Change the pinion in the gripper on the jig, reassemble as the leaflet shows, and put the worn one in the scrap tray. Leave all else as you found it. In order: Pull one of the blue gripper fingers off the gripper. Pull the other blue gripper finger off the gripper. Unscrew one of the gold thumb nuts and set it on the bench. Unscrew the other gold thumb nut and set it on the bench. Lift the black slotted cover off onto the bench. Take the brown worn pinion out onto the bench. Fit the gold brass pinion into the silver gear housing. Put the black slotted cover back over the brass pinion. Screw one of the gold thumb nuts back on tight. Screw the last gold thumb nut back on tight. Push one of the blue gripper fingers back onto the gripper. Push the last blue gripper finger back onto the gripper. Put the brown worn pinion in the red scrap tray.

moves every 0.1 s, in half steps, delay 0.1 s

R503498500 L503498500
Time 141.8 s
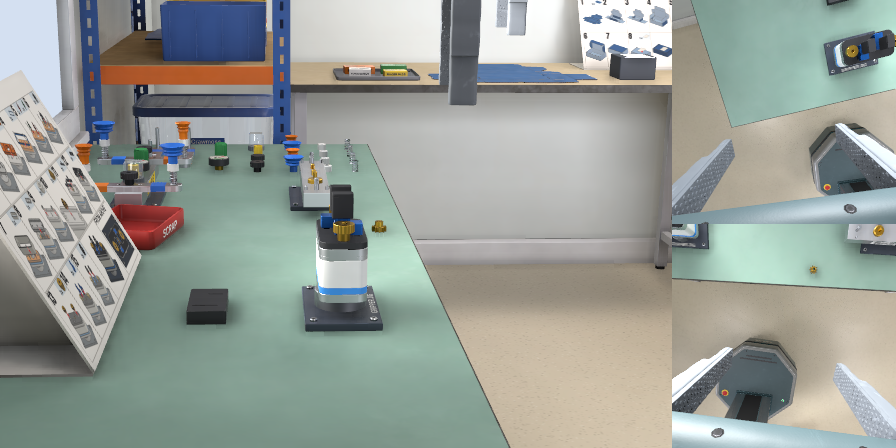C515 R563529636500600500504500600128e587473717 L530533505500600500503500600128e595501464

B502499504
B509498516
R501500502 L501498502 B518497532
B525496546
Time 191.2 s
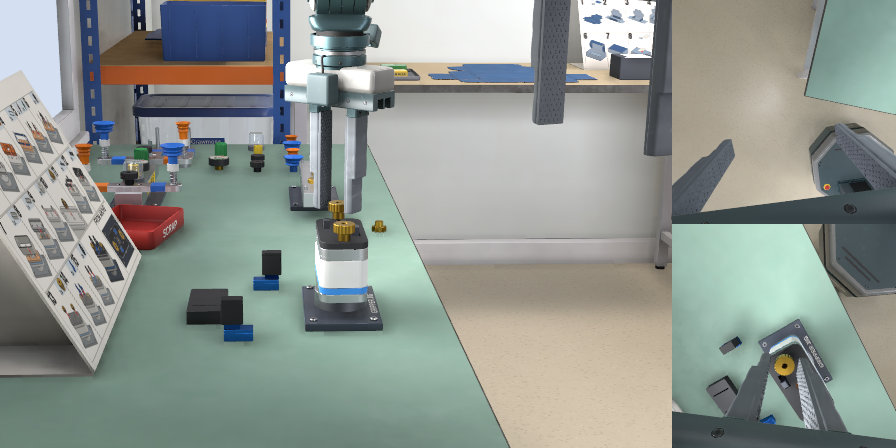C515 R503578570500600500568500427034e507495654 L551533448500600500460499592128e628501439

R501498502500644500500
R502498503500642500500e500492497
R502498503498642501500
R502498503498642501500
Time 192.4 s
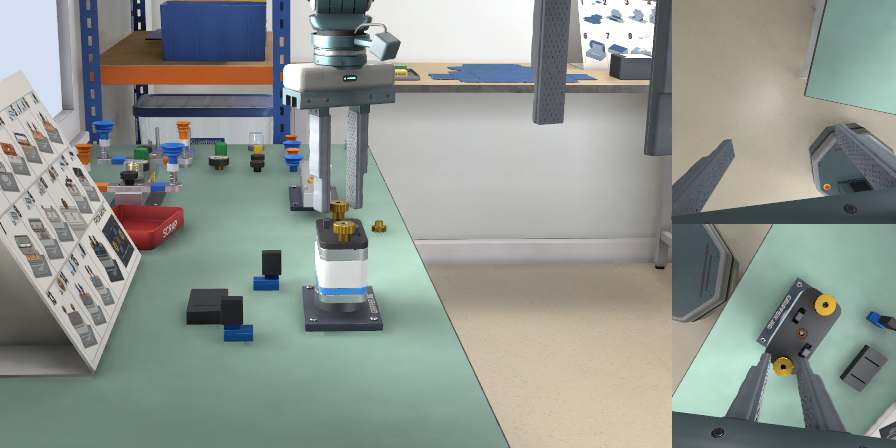C515 R502578570500600500412500452034e508494653 L551533448500600500460499592128e628501439

R501498502500500500495
hold
R501498502500500500495
hold
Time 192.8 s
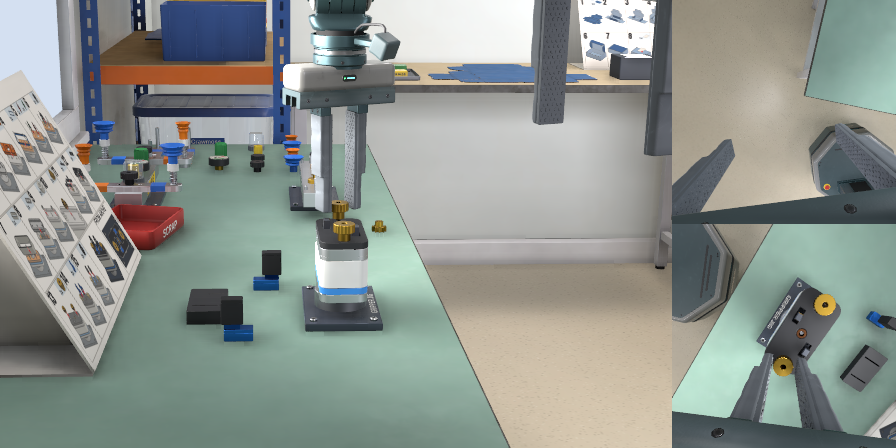C515 R503578570500600500412500453024e508494653 L551533448500600500460499592128e628501439

R498498501498500501495
hold
R498498501498484501495e500494497
R498498501500440500500
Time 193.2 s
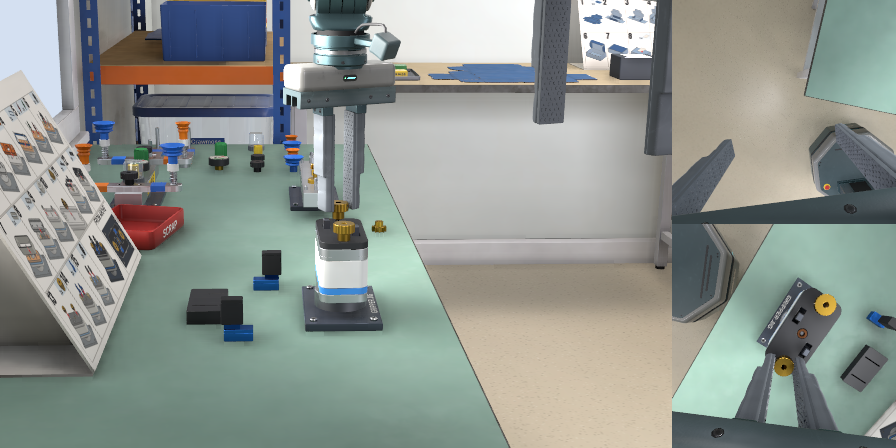C515 R503578570500600500413500451023e508494653 L551533448499600500460499592128e628501439

R498498501500398500500
R500498503498372501500
R500498503498360501500
R501498502498358501500
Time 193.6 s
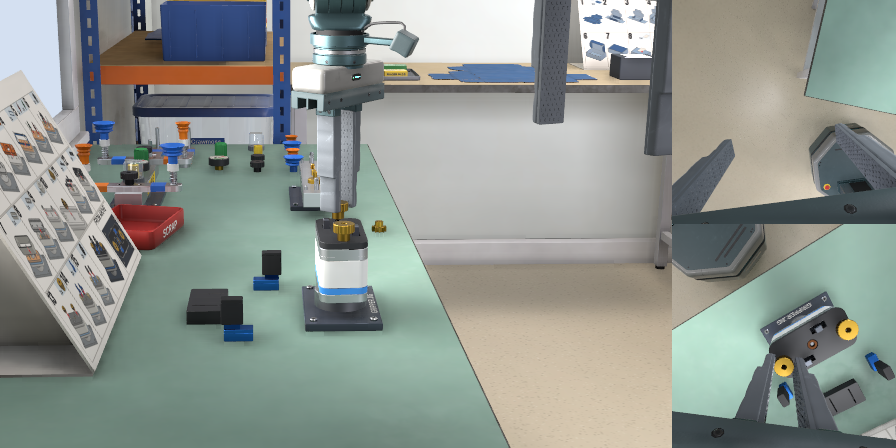C515 R503577570500600500460500408023e508494654 L551533448500600500460499592128e628501439

R501498502500356500500e499508496
R500498500500356500500
R500498500500356500500
R500498500498358501500
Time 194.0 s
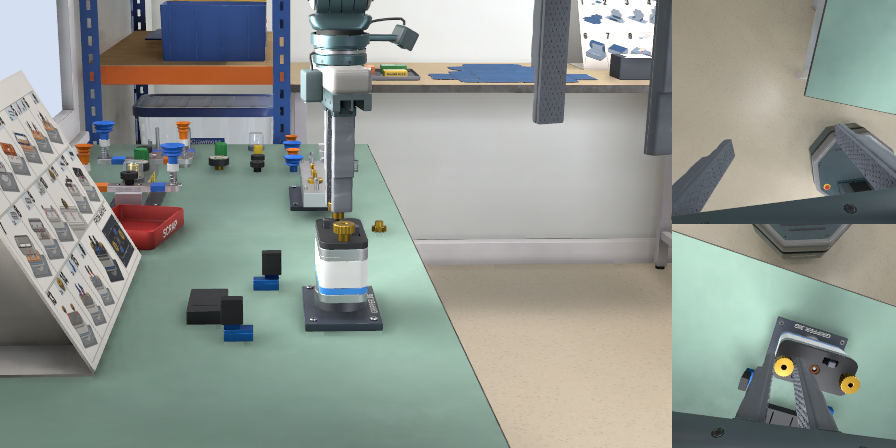C515 R503577570500600501541500409023e507495653 L551533448499600500460499592128e628501439

R500500500498358501500e500502500
R500500500498358501500
R500500500500358500500
R500500500500358500500
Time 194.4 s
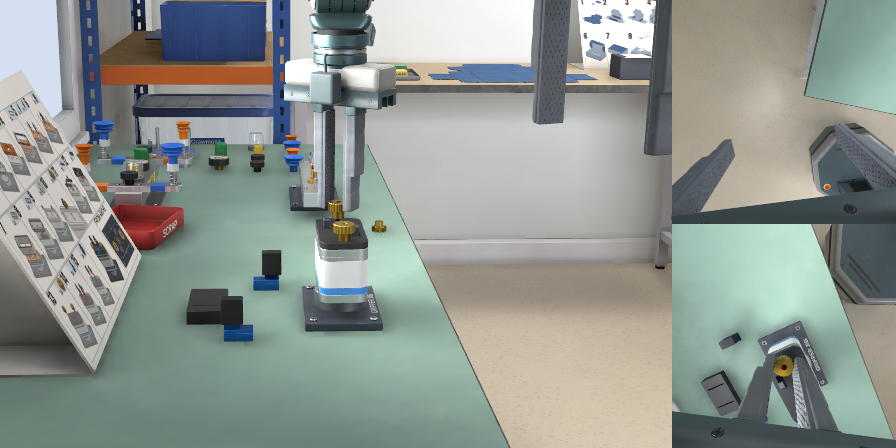C515 R503577570500600500591500459023e507495654 L551533448500600500460500592128e628501439

R500500500500356500500
R500500500498356501500
R500500500498356501500e499506496
R500500500500358500500
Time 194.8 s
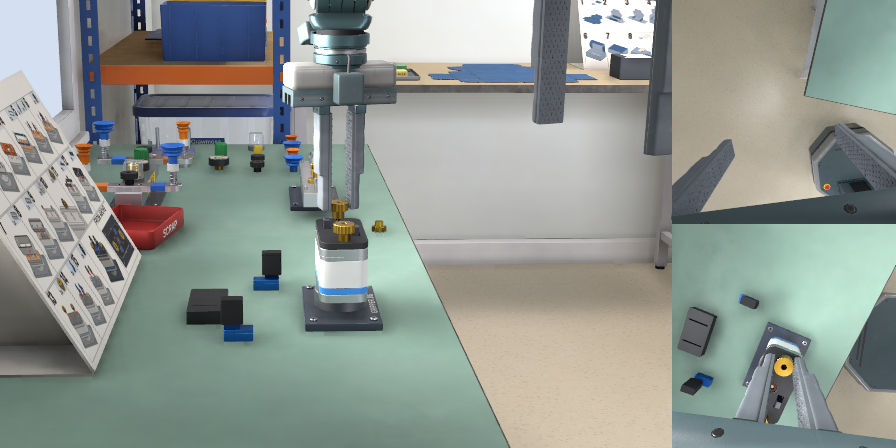C515 R503577570500600500592500540023e507497654 L551533448500600500460499592128e628501439

R500500500500358500500
R500500500500358500500
R501500502500358500500
R501500502500358500500e500504500
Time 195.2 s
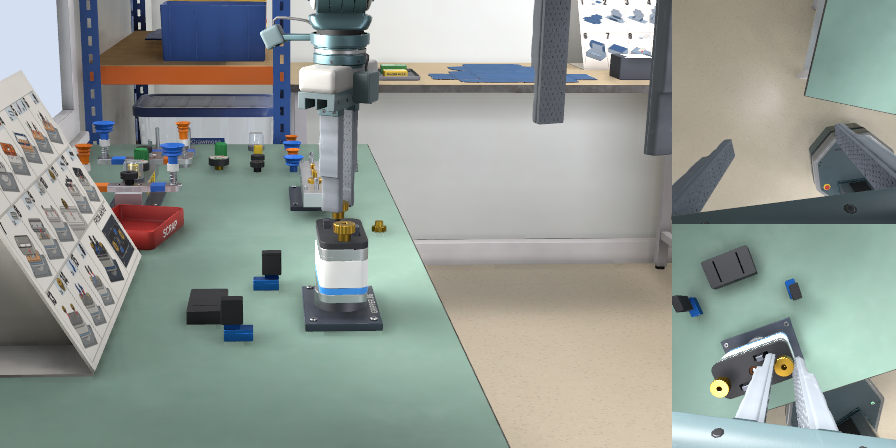C515 R503577570500600500532500595023e507497654 L551533448499600500460499592128e628501439

R501500502500356500504
R501500502500356500500
R501500502500358500500
R501500502500358500500
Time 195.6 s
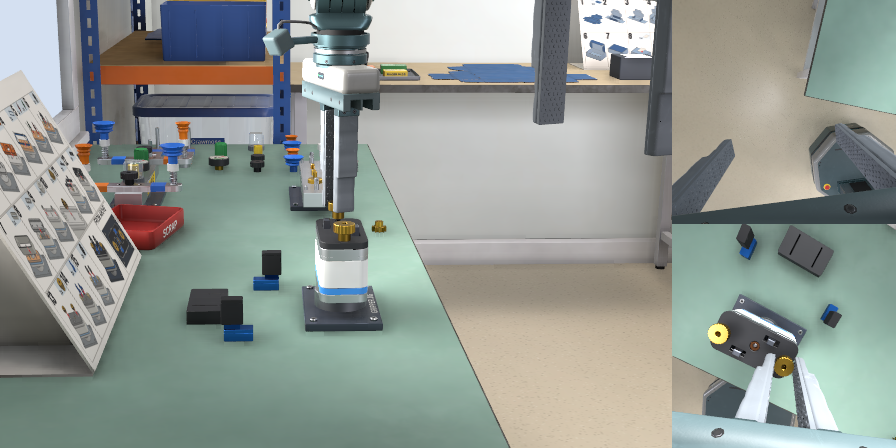C515 R502577570500600500443500582023e507498654 L551533448500600500460499592128e628501439

R501498502500374500500e500502493
R501496502500416500500
R501494502
R501492502
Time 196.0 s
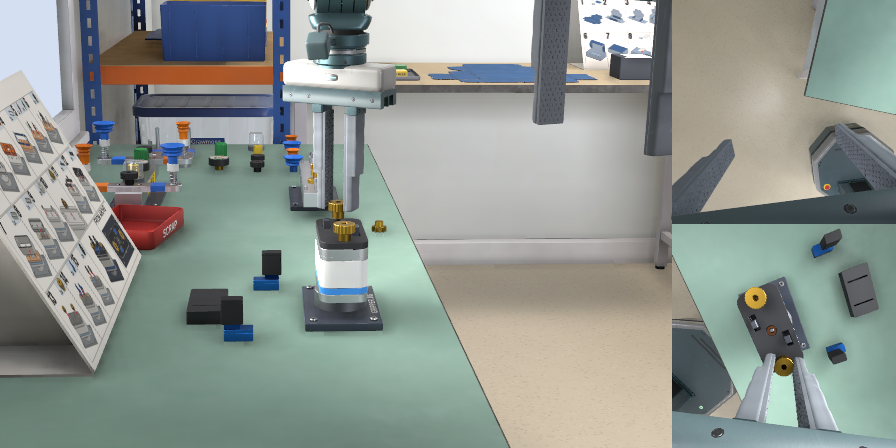C515 R502577570500600500408500539023e507498654 L551533448500600500460499592128e628501439

R501490502
hold
hold
hold
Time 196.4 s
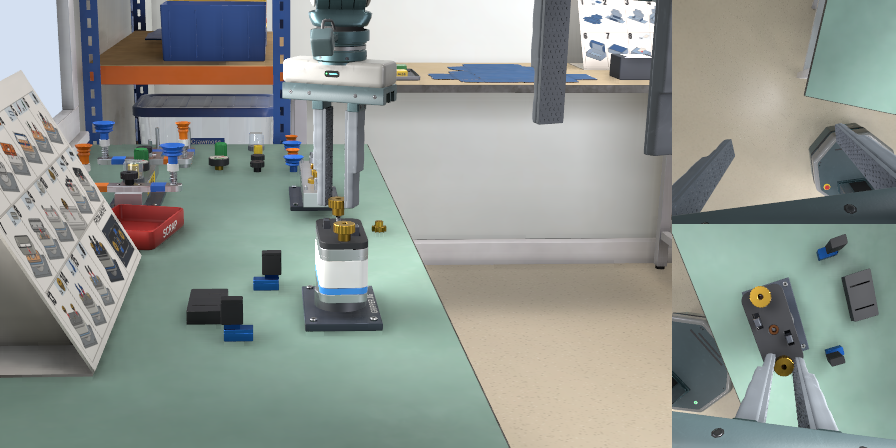C515 R502576570500600500408500538023e507498654 L551533448500600500460499592128e628501439

hold
hold
hold
R501498504
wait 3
R502480503500504500500
R500462507500514500500
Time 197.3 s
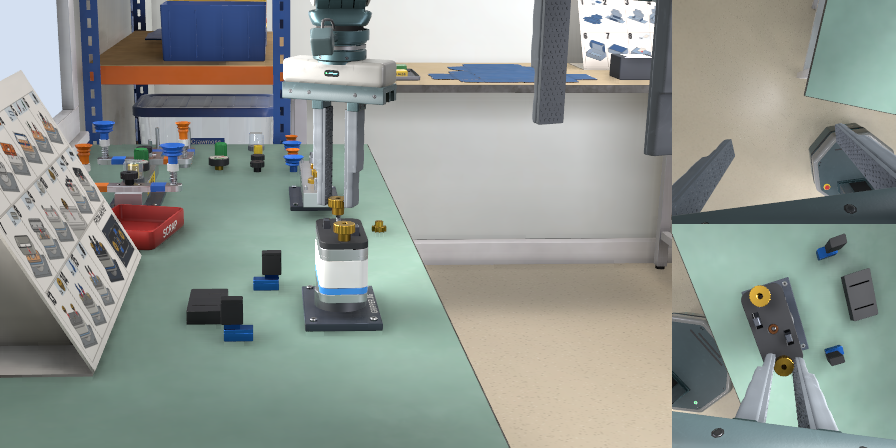C515 R502576570500600500408500539023e507497654 L551533448500600500460499592128e628501439

R500458520500538500500
R500466534500568500500
R502490548500596500500
R501510553500616500500e504500546
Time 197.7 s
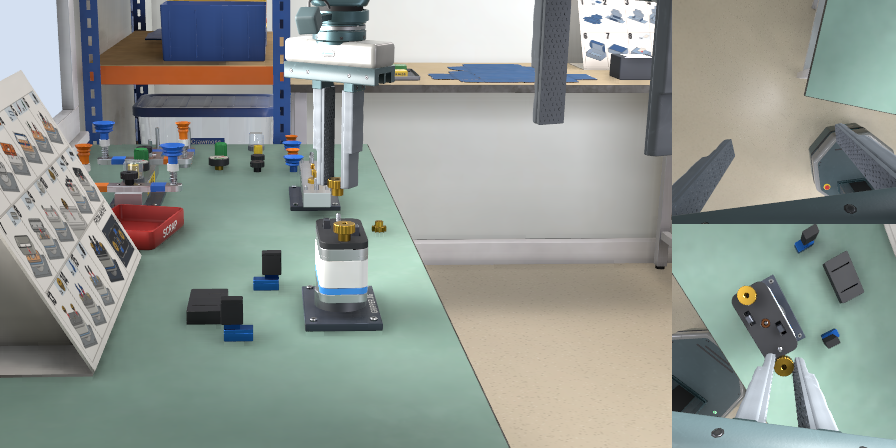C515 R502570574500600500425500567023e508494659 L551533448499600500460499592128e628501439

R498530553500628500500e504510546
R499540547499634498500e504516539
R499548543499636498500
R500552537500636500500
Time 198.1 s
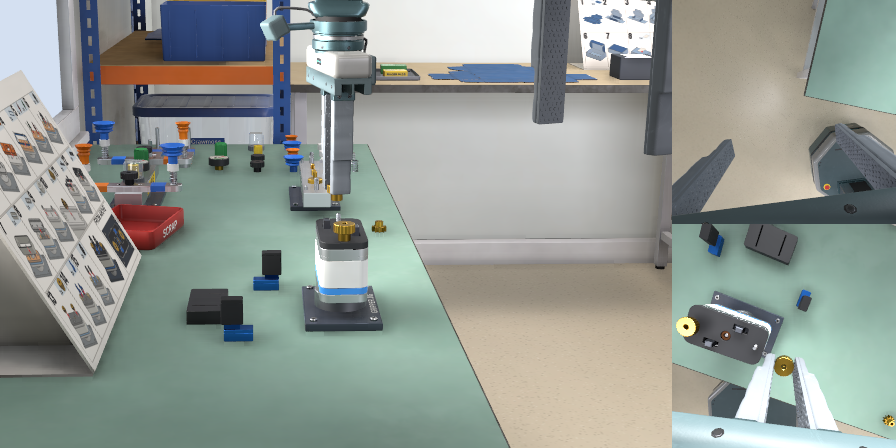C515 R502576582500600500492500600023e509496666 L551533448500600500460499592128e628501439

R501556532500636500500
R501558529500636500500
R502560523500636500500e500534514
R501562519498634501500e501532509
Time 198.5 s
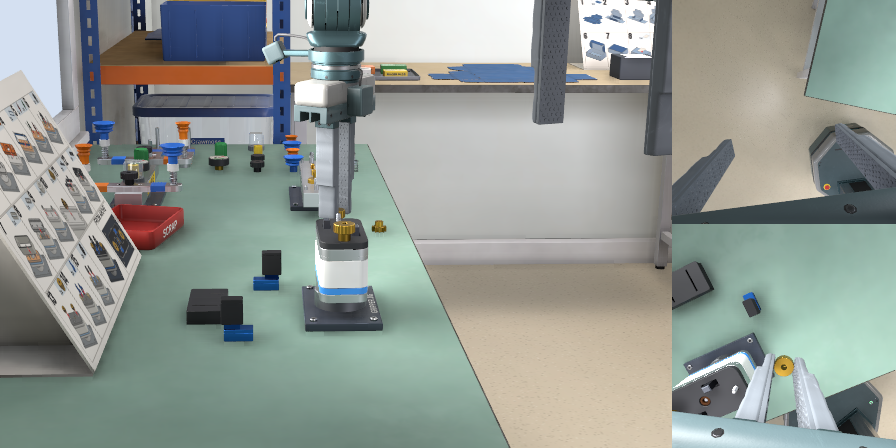C515 R502585587500600500557500582023e509501669 L551533448500600500460499592128e628501439

R502562513498632501500
R501562512498624501500
R500558507500594500500
R502556506500562500500
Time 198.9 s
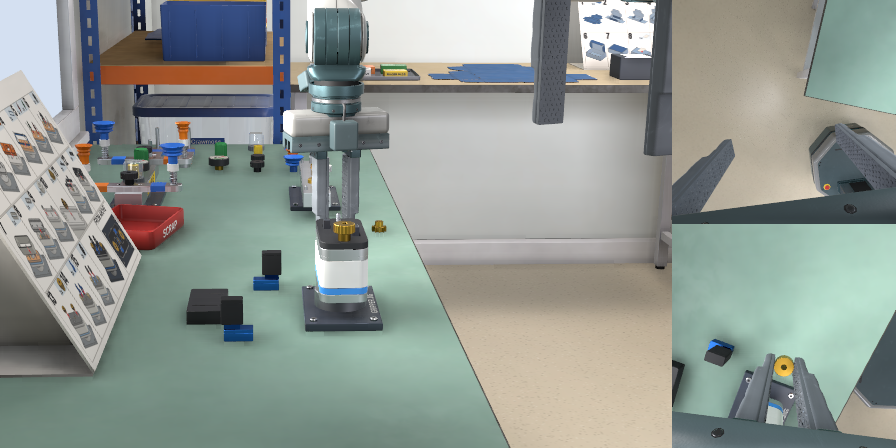C515 R502597589500600500599500515023e509508671 L551533448500600500460499592128e628501439

R502546503
R502534503
R501520502
R503510500500502500500
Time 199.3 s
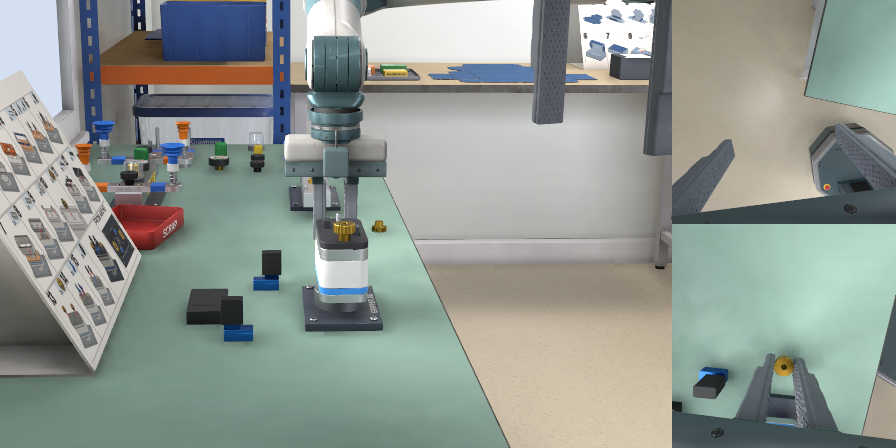C515 R502604589500600500600500502023e509512671 L551533448500600500460500592128e628501439

hold
hold
hold
R501502502500500500515
R501502502500500500511
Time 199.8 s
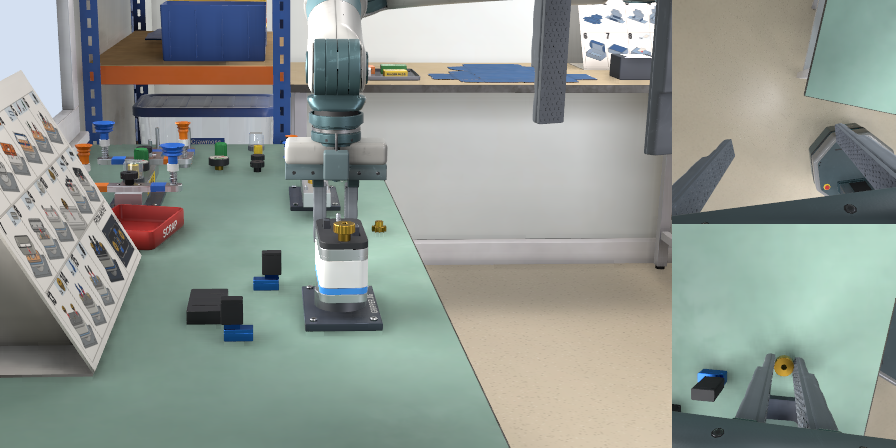C515 R502604589500600500600500501023e509512670 L551533448499600500460500592128e628501439

hold
hold
R501486502498502501500
R501466502498504501500
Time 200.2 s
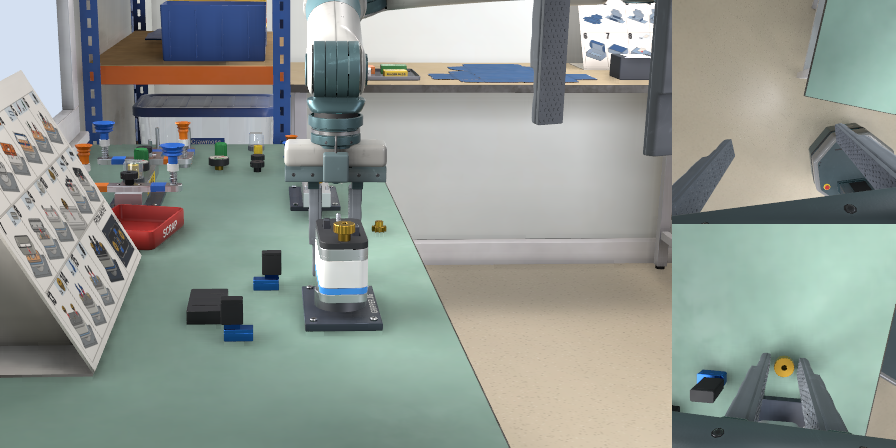C515 R502605589500600501600500501034e509513670 L551533448500600500460500592128e628501439

R502440499500522500500
R500418497500550500500
R503404493500582500500e498452497
R502396489500608500500e497446492 Le494498502
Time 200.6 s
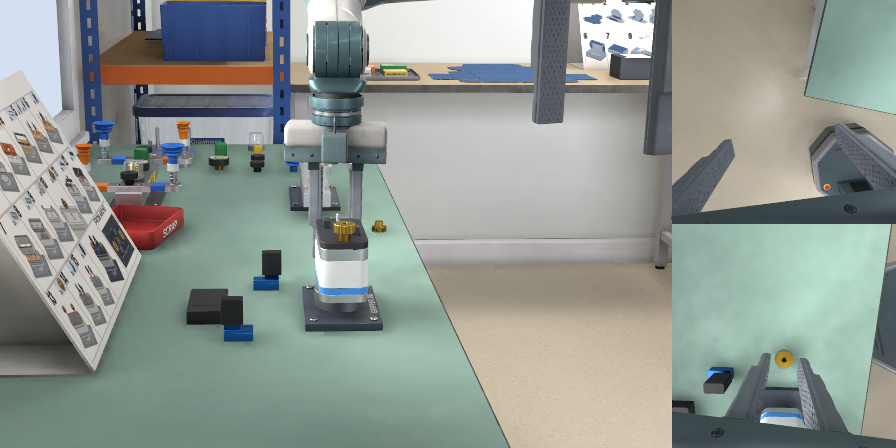C515 R502595588500600500599500483034e509507671 L551533448500600500460500592128e628501439

R504394478500624500500e497444485
R504396468500630500500e496446466
R505400455500632500500e495450455
R506410439500634500500e495450437
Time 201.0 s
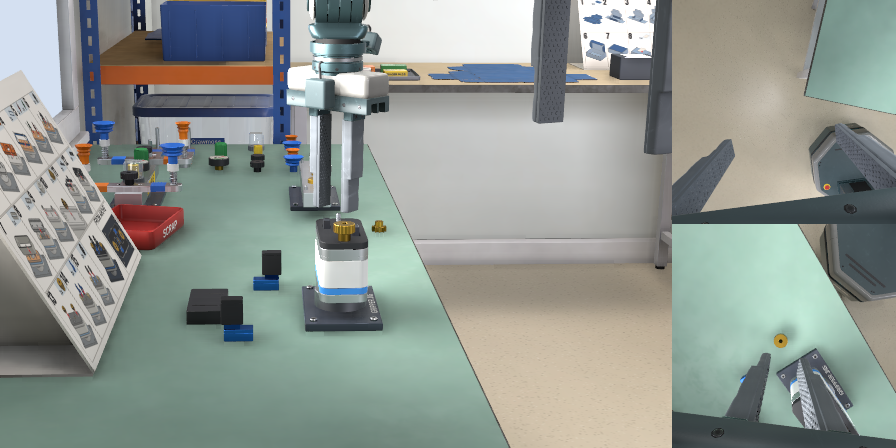C515 R502577584499600500564500423034e509497668 L551533448499600500460500592128e628501439

R508424425500634500500
R509444413500634500500
R509468403500634500500
R508490398500634500500
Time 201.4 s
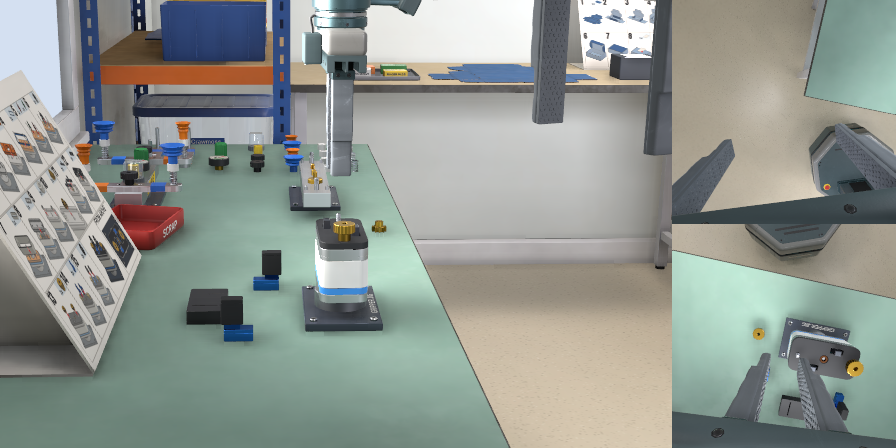C515 R503565571500600500492500400034e508491654 L551533448499600500460500592128e628501439

R507512399498632501500
R504532406498624501500e506508402
R504548423498602501500e507518417
R505554445498570501500e505530435
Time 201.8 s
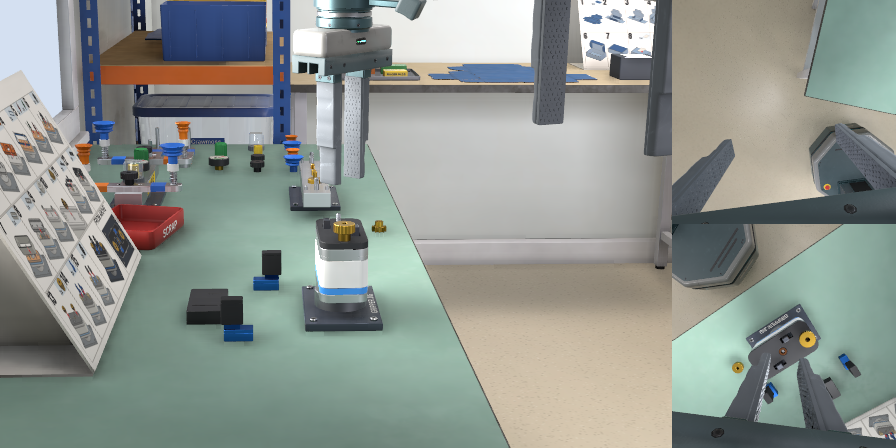C515 R504568554500600501426500433034e509491637 L551533448500600500460500592128e628501439

R504554468498538501500e502536459
R501544484 L501498504
R501530494498506501500
R503516500
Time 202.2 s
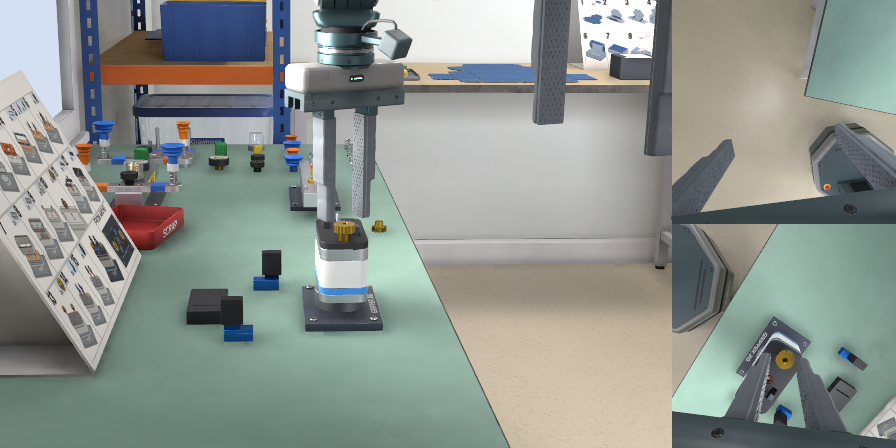C515 R504577548500600500413500452034e509496632 L551533448500600500460499592128e628501439

hold
hold
hold
R500498503500500500495
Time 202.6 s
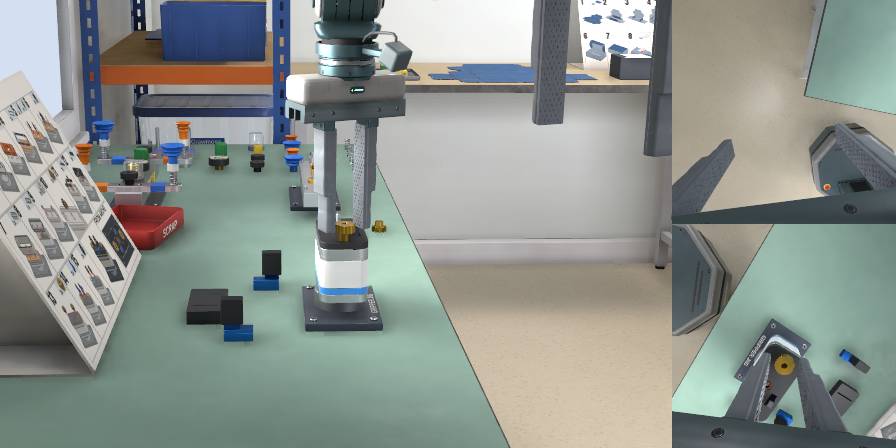C515 R504578548500600500412500452034e509497632 L551533448499600500460499592128e628501439

hold
R501498502500500500495
hold
R501498502500500500495
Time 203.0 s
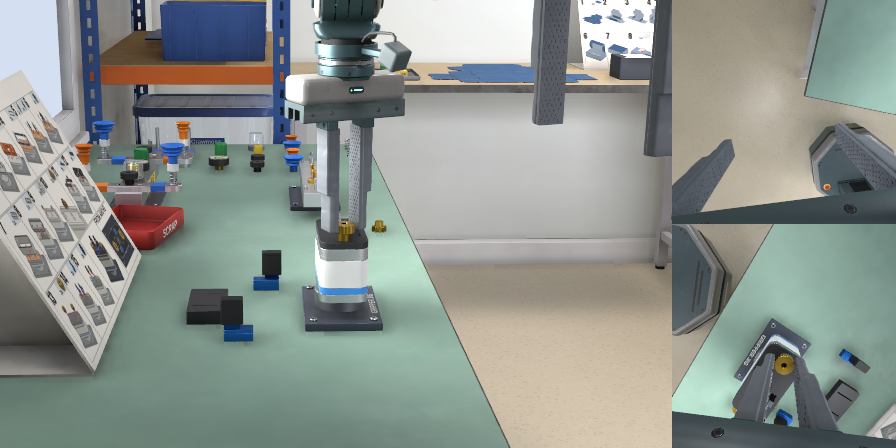C515 R504578548500600500412500452025e509497632 L551533448500600500460499592128e628501439

hold
R501498502500492500495
R501498502500454500500
R501498502500410500500
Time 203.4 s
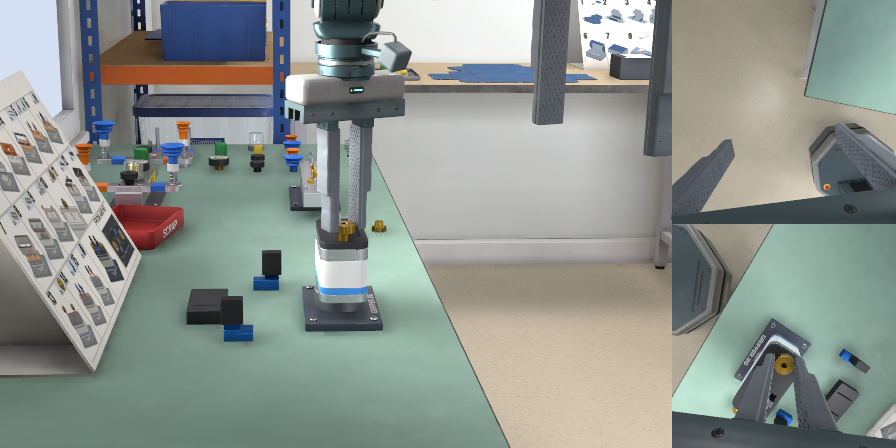C515 R504578548500600500414500450024e509497632 L551533448500600500460499592128e628501439

R501498502499376498500
R501498502499362498500
R502498503499358498500
R502498503500358500500
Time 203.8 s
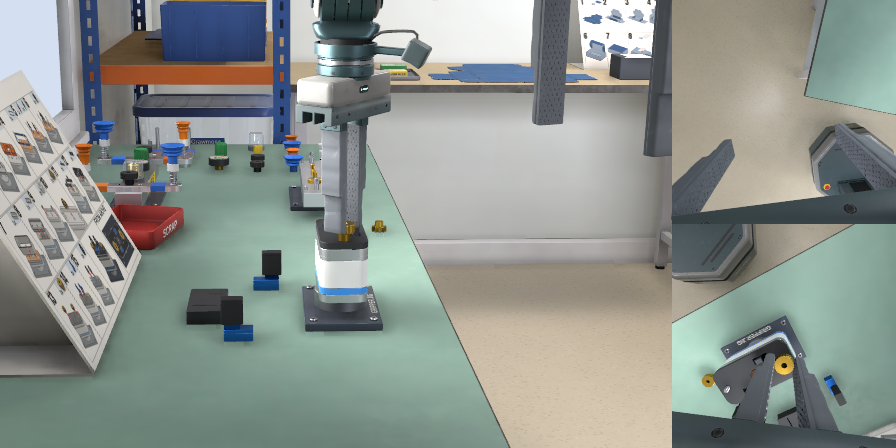C515 R504578548500600500465500406024e509498632 L551533448500600500460499592128e628501439

R502500503500358500500
R502500503500358500500e500506497
R502500503500358500500
R502500503500356500500
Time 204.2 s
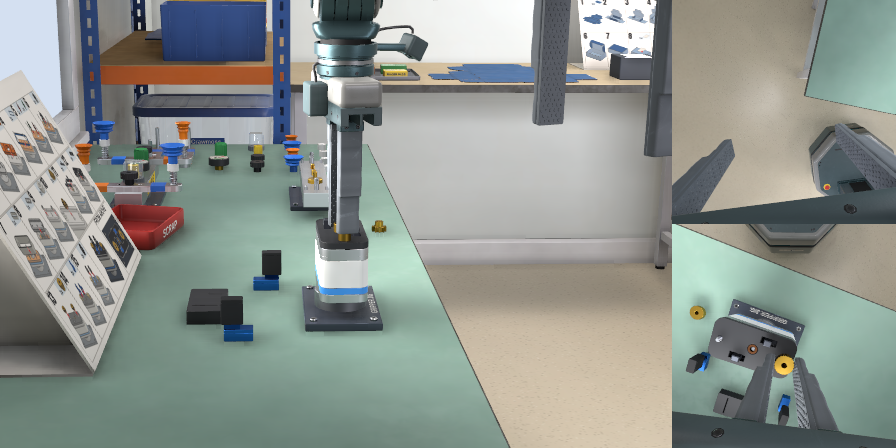C515 R504578548500600500536500407024e509499632 L551533448499600500460499592128e628501439

R502500503500356500500
R502500506500356500500
R502500506500358500500
R502500506500358500500
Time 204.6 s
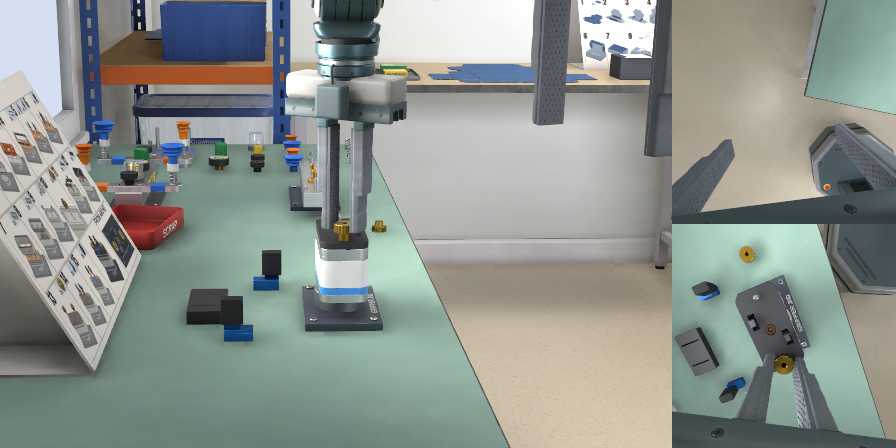C515 R504578548500600500597500474024e509500633 L551533448499600500460499592128e628501439

R501500504500358500500e501502494
R499500506500358500500
R499500506501358502504
R499500506501358502500
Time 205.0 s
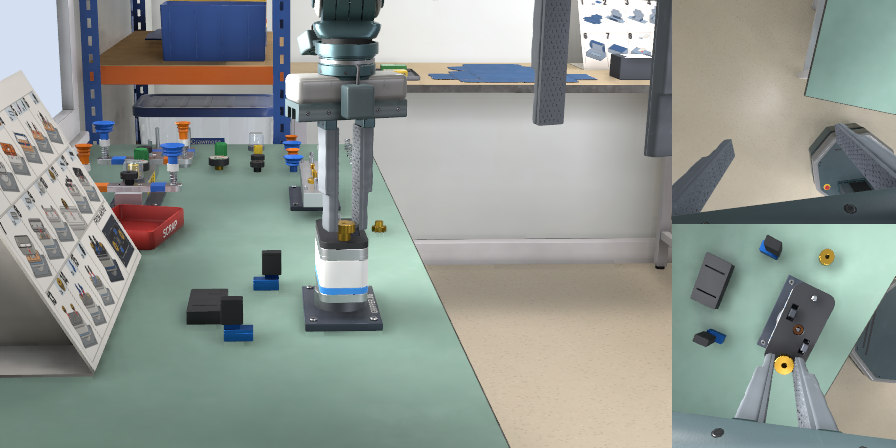C515 R505578548500600500585500553024e509500633 L551533448499600500460499592128e627501439

R499500506501356502500
R501500504501356502500
R500500503500358500500
R500500503500358500500
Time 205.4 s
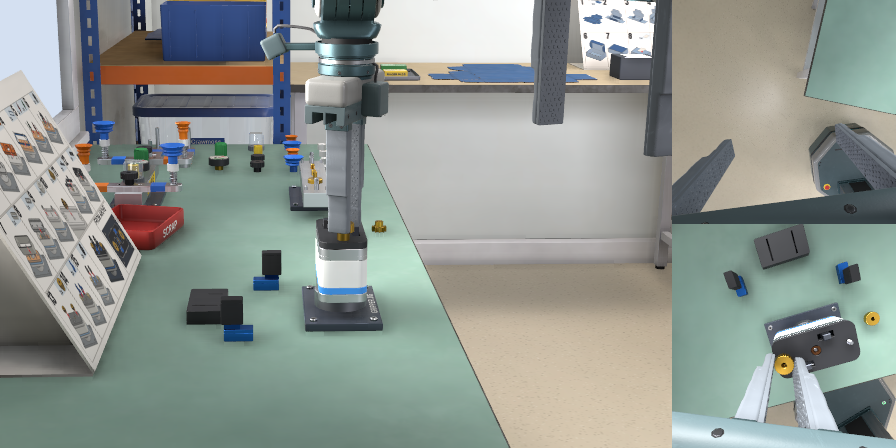C515 R504578548500600500517500599024e509501633 L551533448499600500460499592128e627501439

R500500503500358500500e501500494
R501500502501356502500
R501500502501356502500
R500500500500364500500
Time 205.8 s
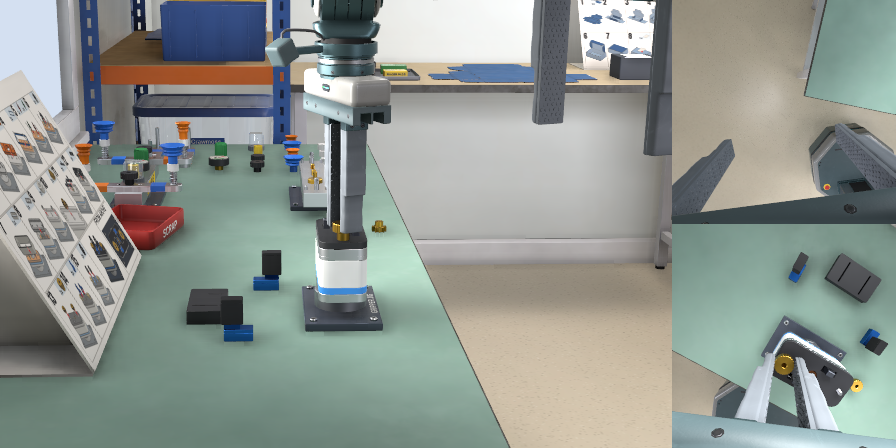C515 R504578548500600500448500585024e509501633 L551533448499600500460499592128e627501439

R500500500500404500500
R501500502498448501500
hold
hold
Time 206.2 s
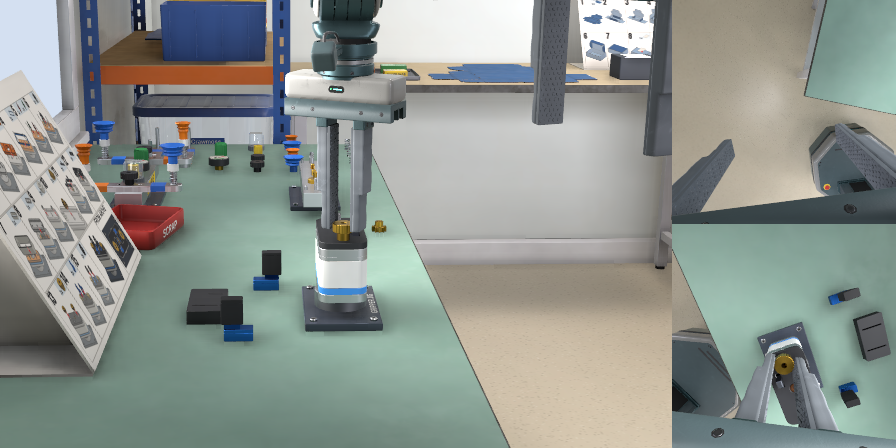C515 R504578548500600500408500538024e509502633 L551533448499600500460499592128e627501439

hold
R500500500500500500500
hold
hold
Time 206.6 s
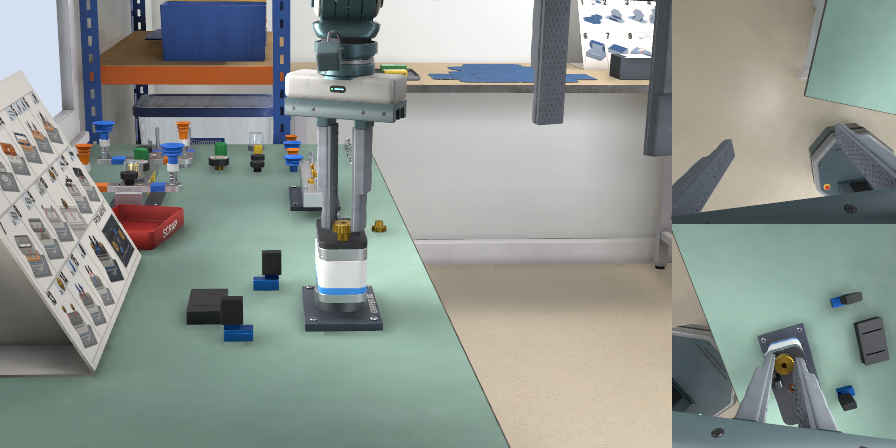C515 R504578548500600500407500537024e509502633 L551533448499600500460499592128e627501439

hold
R501500502498502501514
R501500502498502501510
hold
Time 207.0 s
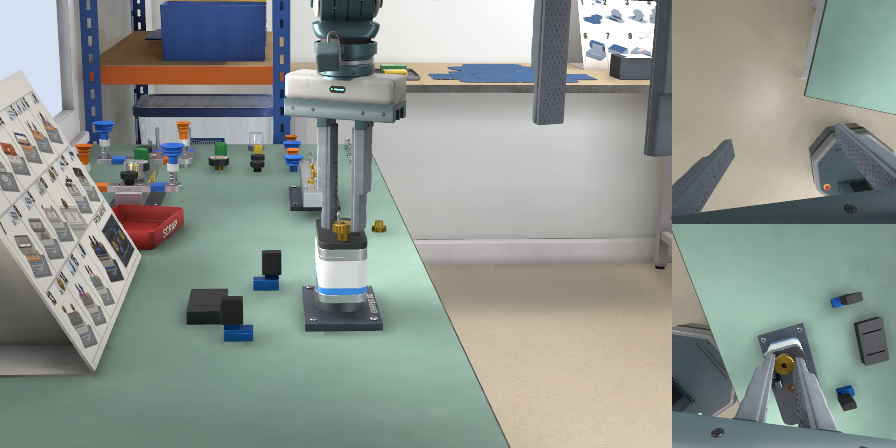C515 R504578548500600500407500537038e509502633 L551533448499600500460499592128e627501439

hold
R501496502500524500500
R502496503500568500500
R502498503500610500500
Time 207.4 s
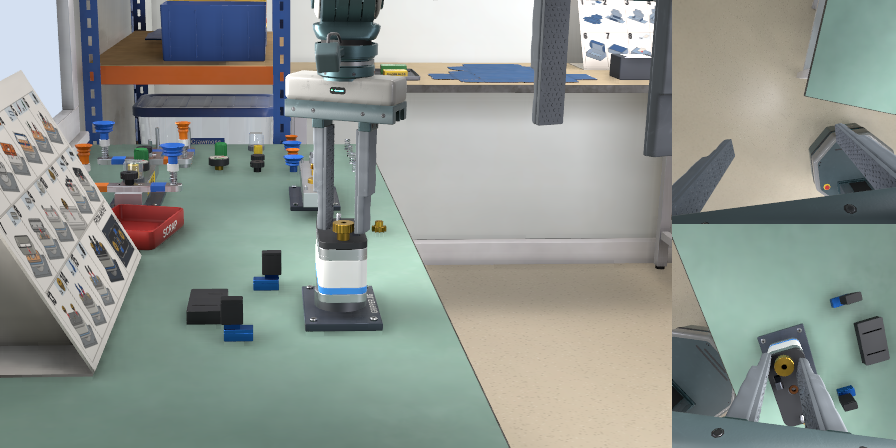C515 R504578548500600500410500544034e509502633 L551533448500600500460499592128e627501439

R502498503500632500500
R501498502500640500500
R501498502500642500500e501496492
R501498502498642501500
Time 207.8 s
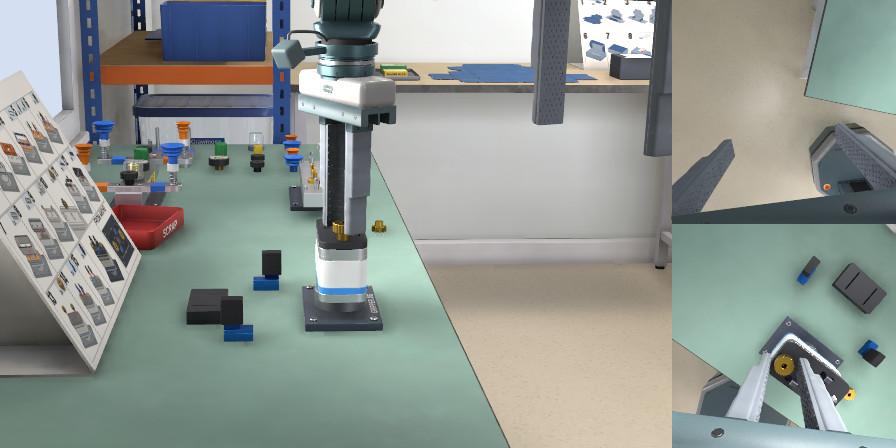C515 R504578548500600500464500593034e509501633 L551533448500600500460499592128e627501439

R501498502498642501500
R502498503498642501500
R502498503499642498500
R501498502499642498500
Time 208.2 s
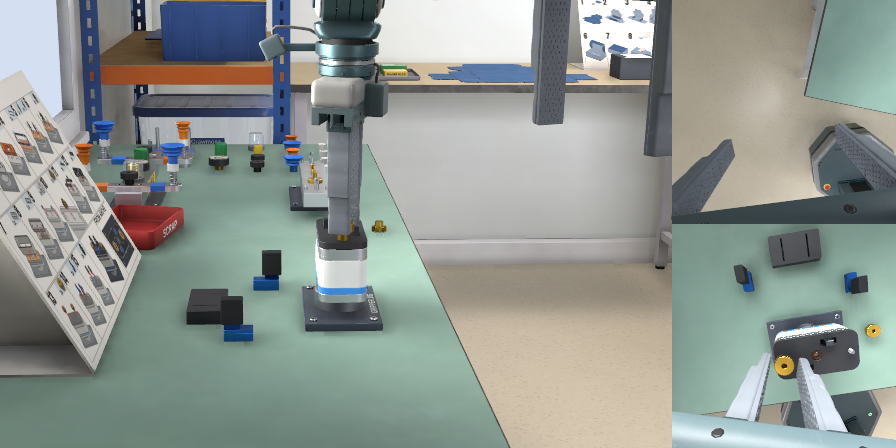C515 R504578548499600500544500590034e509501633 L551533448500600500460499592128e627501439

R501498502499644498500
R501500502500644500500e501498494
R502498503498642501500
R502498503498642501500
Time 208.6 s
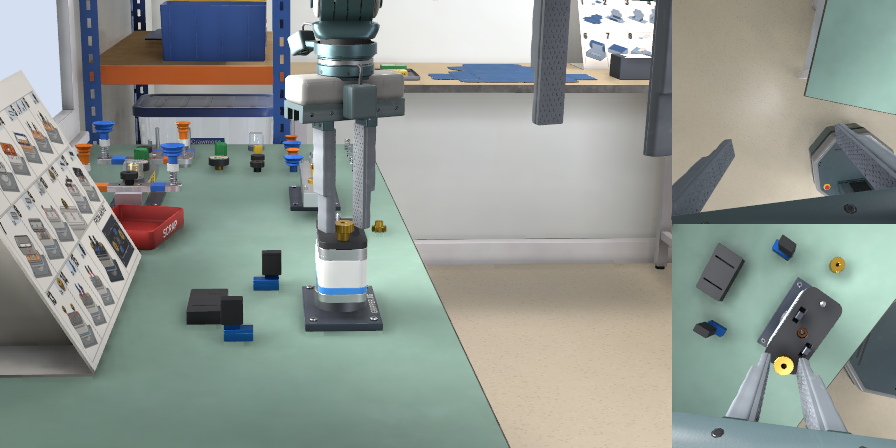C515 R504578548500600500596500527034e509500633 L551533448500600500460499592128e628501439

R501498504500642500500
R501498504500642500500
R500498503500642500500e501496492
R501498502500642500500
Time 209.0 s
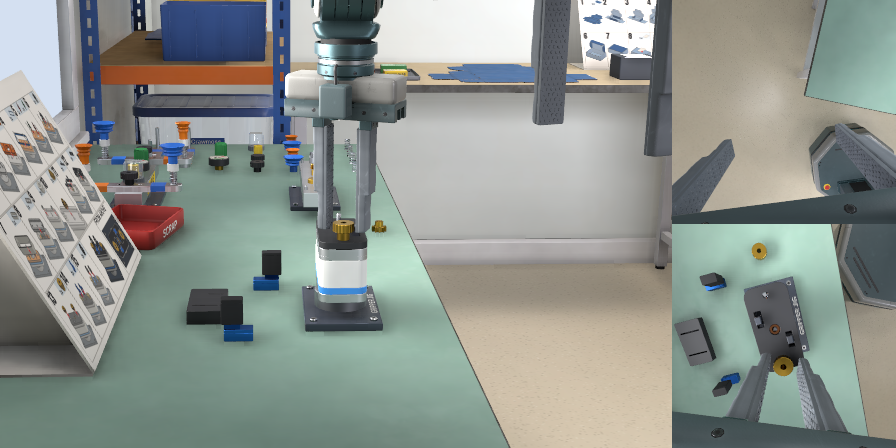C515 R504578548500600500590500457034e509500633 L551533448500600500460500592128e628501439

R501498502500644500500
R501498502500644500500
R502498503500642500500
R502498503500642500500e501492492
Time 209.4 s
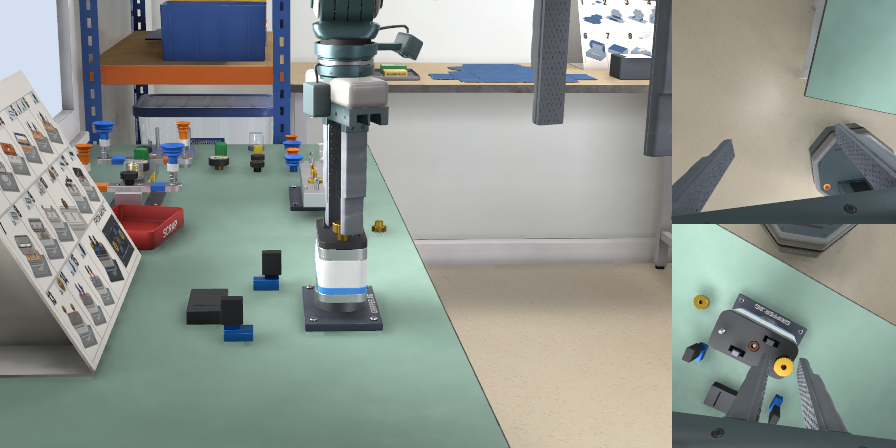C515 R504578548500600500519500402034e509499633 L551533448499600500460499592128e628501439

R502498503500642500500
R501498502500642500500
R502498503500642500500
R501498502500618500500
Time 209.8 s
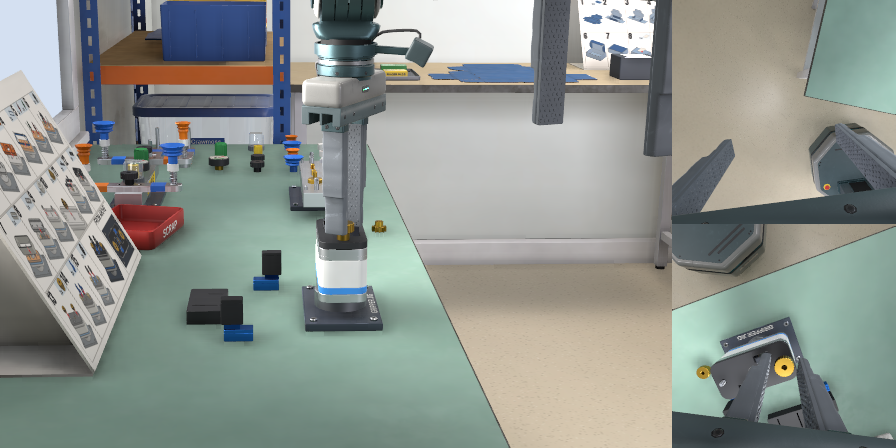C515 R504578548500600500440500420034e509497632 L551533448500600500460499592128e628501439

R502498503500574500500
hold
hold
R500498503
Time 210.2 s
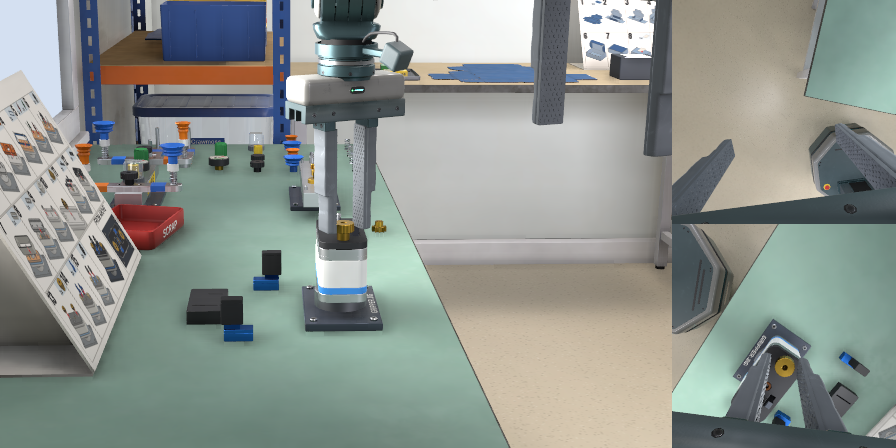C515 R504578548500600500413500451034e509497632 L551533448500600500460499592128e627501439

hold
R500498503500500500495
hold
R502498503500500500495
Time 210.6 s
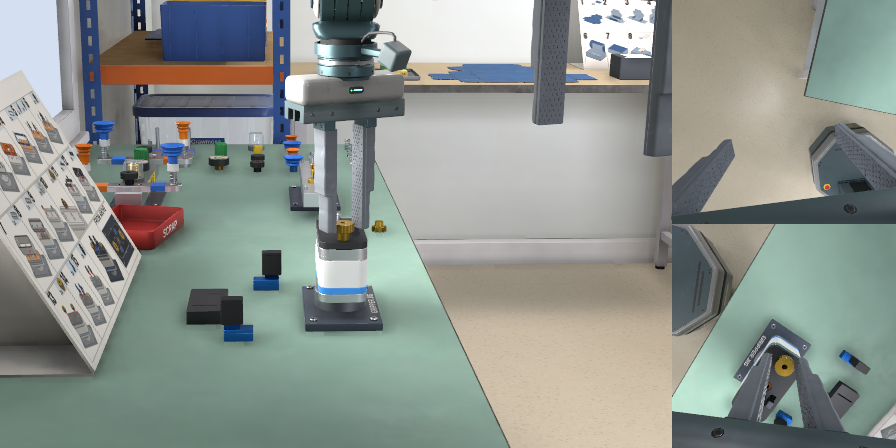C515 R504578548500600500412500452029e509497632 L551533448500600500460499592128e627501439

hold
R502498503500500500495
hold
R502498503500494500495
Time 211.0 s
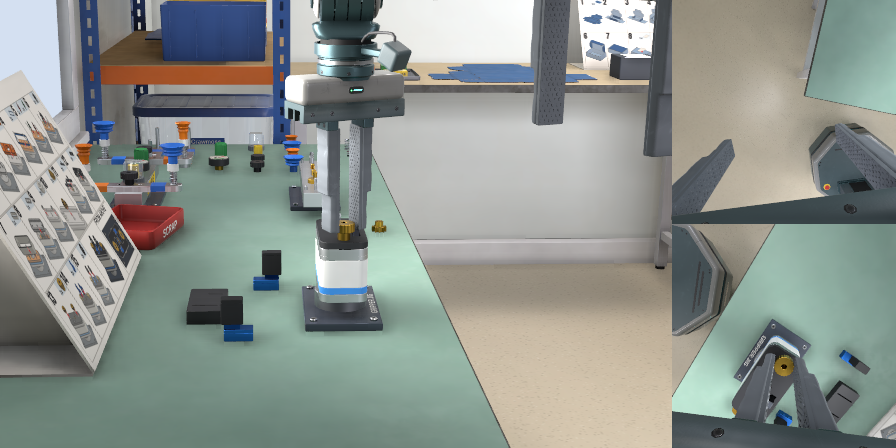C515 R504578548500600500412500452023e509497632 L551533448500600500460499592128e628501439

R502498503500454500500
R501498502500410500500
R500498503498376501500
R500498503498364501504
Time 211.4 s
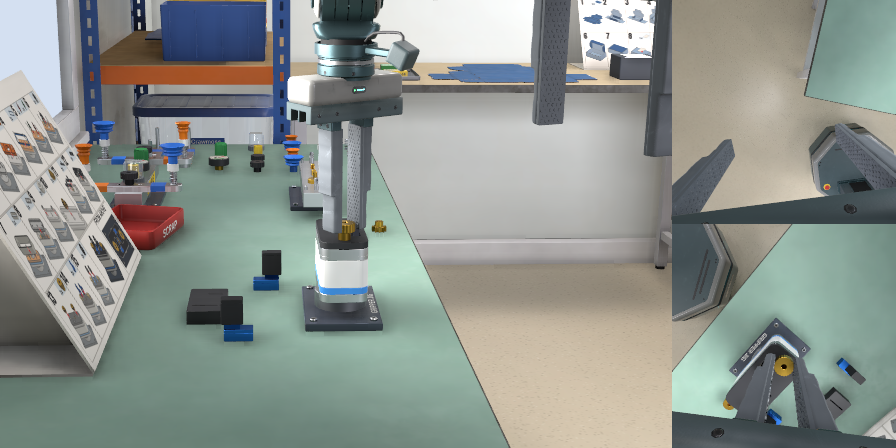C515 R504578548500600500431500427023e509498632 L551533448499600500460499592128e628501439

R500498503500360500500
R501498502500358500500e501504494
R501498502500358500500
R501498502498358501500
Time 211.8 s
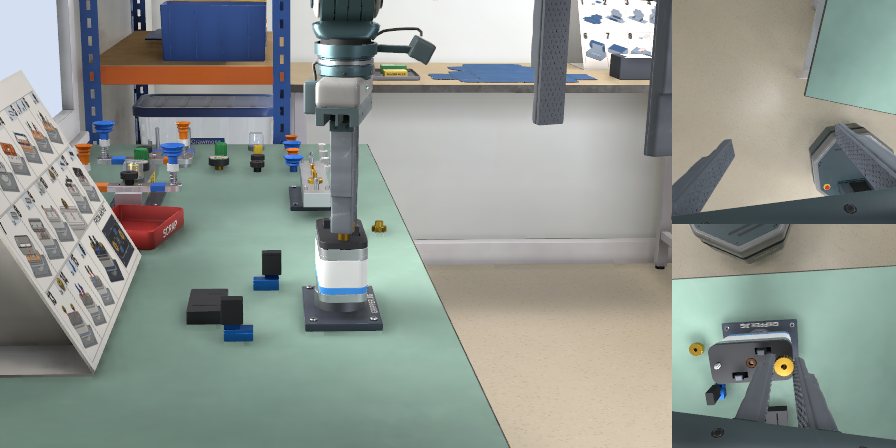C515 R504578548500600500506500400023e509499632 L551533448499600500460499592128e627501439

R501498502500358500500
R501500502500356500500
R501500502500356500500
R500500503500356500500
